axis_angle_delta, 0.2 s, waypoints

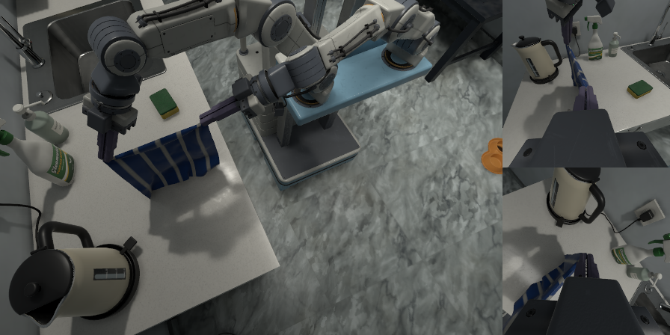R 406 -788 1162, 12 -58 -81, -70 -63 35, 2. L 398 -563 1141, -19 -89 -42, -98 21 1, 2. Camera 754 -575 1630, -38 11 -92, 39 92 -5

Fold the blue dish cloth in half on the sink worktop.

right position: 4.2 0.0 -4.1; rotation: 0.78 -0.58 0.23 2.2; gripper: 0.5
left position: 3.9 0.4 -3.4; rotation: 0.24 0.03 0.97 6.2; gripper: 0.2
